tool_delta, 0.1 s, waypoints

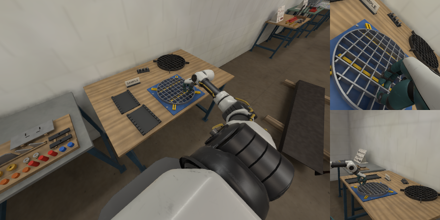R 172 598 653, -1 100 2, -63 -3 77, 13, tips 15 33 124, 24 61 125, 7 61 125, -10 40 66, -21 39 59. Base. Head -38 52. Camera 699, 0 79 61, 100 0 0

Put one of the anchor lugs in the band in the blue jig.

R501500499500500500501t500500500i500502501m499499499r500500499l500500500 B500500501 E501500
